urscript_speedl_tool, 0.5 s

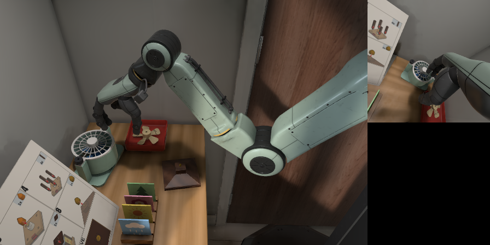R -173 488 555, -1 100 0, -96 -1 29, 70, tips 19 12 149, 31 101 150, 8 101 150, -13 49 80. Base. Camera 1426, 0 65 76, 100 0 0

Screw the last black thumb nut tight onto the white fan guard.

speedl(in_tool([-0.094, -0.146, 0.002, -0.01, 0.00, 0.04]), a=5)
rq_move(11)
set_thumb([0.000, -0.033, -0.001])
set_index([-0.001, 0.031, 0.001])
set_middle([0.000, 0.036, 0.000])
set_ring([0.000, 0.000, 0.000])
set_base([0.000, 0.000, 0.000])
